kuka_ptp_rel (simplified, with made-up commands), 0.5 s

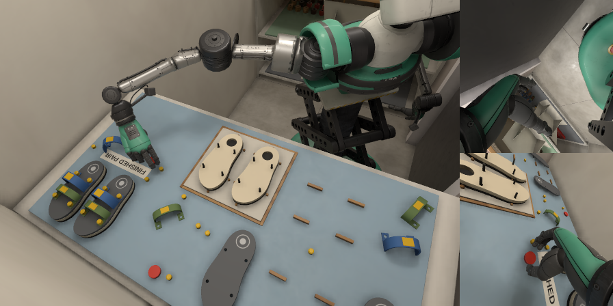R joints 91 118 -90 46 138 -86 -91, 132 -773 881, -1 0 -100, 97 26 -1, 43, tips 15 18 124, 24 76 125, 6 77 125, -10 40 66, -22 40 60. L joints -52 15 0 137 -6 -102 59, 12 275 603, -77 -19 -61, -26 -78 57, 96, tips 15 12 123, 21 -106 124, 4 -106 125, -13 -107 122, -28 -104 102. Torso joints 159. Base. Camera 705 -572 1596, -58 5 -81, 23 97 -10

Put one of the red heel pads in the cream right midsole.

R: PTP_REL {A1 1.80, A2 -0.70, A3 -2.70, A4 -0.80, A5 0.28, A6 0.85, A7 -1.09}
R: GRIP(42.0)
R: SET_thumb({thumb_x 0.0, thumb_y -4.6, thumb_z 0.9})
R: SET_index({index_x 0.0, index_y 1.0, index_z 0.5})
